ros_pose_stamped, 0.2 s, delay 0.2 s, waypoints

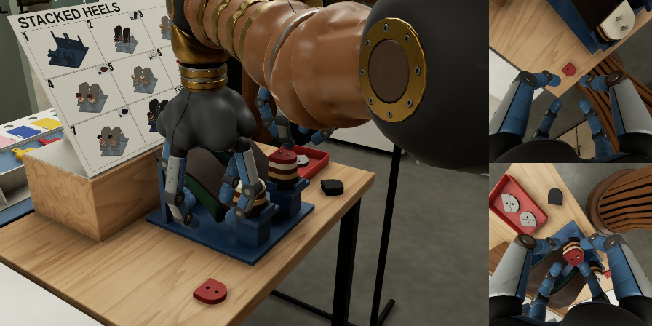R 400 -297 173, 0 0 -100, -5 100 0, 59, tips 0 -39 179, 39 0 179, 0 40 179, -39 0 179. L 408 -5 163, 0 0 -100, -8 -100 0, 58, tips 0 38 179, 39 0 179, 0 -39 179, -38 0 179. Camera 59 504 529, 45 -78 -44, -87 -49 -1
right_pose: {position: {x: 0.4001, y: -0.2966, z: 0.1735}, orientation: {x: -0.023, y: 1.000, z: 0.001, w: 0.002}}
right_gripper: {position: 0.0590}
right_thumb: {thumb_x: 0.0000, thumb_y: -0.0390, thumb_z: 0.1791}
right_index: {index_x: 0.0391, index_y: -0.0001, index_z: 0.1790}
right_middle: {middle_x: 0.0004, middle_y: 0.0395, middle_z: 0.1793}
right_ring: {ring_x: -0.0392, ring_y: -0.0002, ring_z: 0.1789}
left_pose: {position: {x: 0.4077, y: -0.0054, z: 0.1628}, orientation: {x: 0.999, y: -0.042, z: 0.001, w: 0.001}}
left_gripper: {position: 0.0579}
left_thumb: {thumb_x: 0.0000, thumb_y: 0.0384, thumb_z: 0.1786}
left_index: {index_x: 0.0392, index_y: -0.0004, index_z: 0.1786}
left_middle: {middle_x: 0.0001, middle_y: -0.0390, middle_z: 0.1788}
left_ring: {ring_x: -0.0384, ring_y: -0.0002, ring_z: 0.1789}

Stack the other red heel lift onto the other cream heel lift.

right_pose: {position: {x: 0.3893, y: -0.3291, z: 0.1718}, orientation: {x: -0.097, y: 0.995, z: 0.002, w: 0.001}}
right_thumb: {thumb_x: 0.0000, thumb_y: -0.0392, thumb_z: 0.1791}
right_index: {index_x: 0.0386, index_y: -0.0001, index_z: 0.1790}
right_middle: {middle_x: 0.0004, middle_y: 0.0396, middle_z: 0.1793}
right_ring: {ring_x: -0.0397, ring_y: -0.0003, ring_z: 0.1791}
left_pose: {position: {x: 0.4074, y: -0.0056, z: 0.1583}, orientation: {x: 0.999, y: -0.046, z: -0.001, w: 0.000}}
left_gripper: {position: 0.0580}
left_thumb: {thumb_x: 0.0000, thumb_y: 0.0381, thumb_z: 0.1785}
left_index: {index_x: 0.0393, index_y: -0.0004, index_z: 0.1785}
left_middle: {middle_x: 0.0001, middle_y: -0.0392, middle_z: 0.1788}
left_ring: {ring_x: -0.0382, ring_y: -0.0002, ring_z: 0.1789}
